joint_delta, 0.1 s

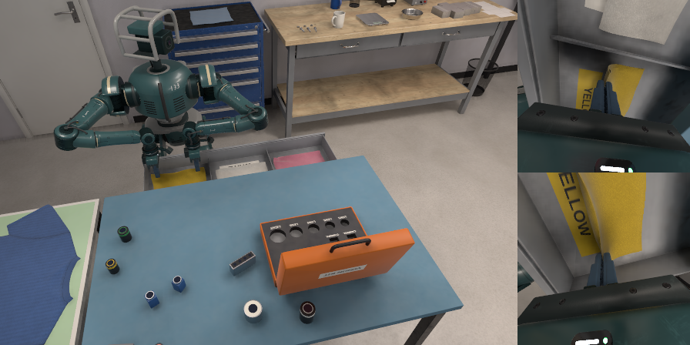R joints 92 31 -112 134 -109 76 17, 293 -90 753, 10 0 -99, 99 -1 10, 2. L joints 80 35 -101 134 67 -85 11, 295 96 753, 10 0 -99, 99 -1 10, 2. Torso joints 268. Base. Camera 1543 155 1857, -71 14 -69, 21 98 -3

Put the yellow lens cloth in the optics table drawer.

R479492481511454501530498 L479495476515447500528498
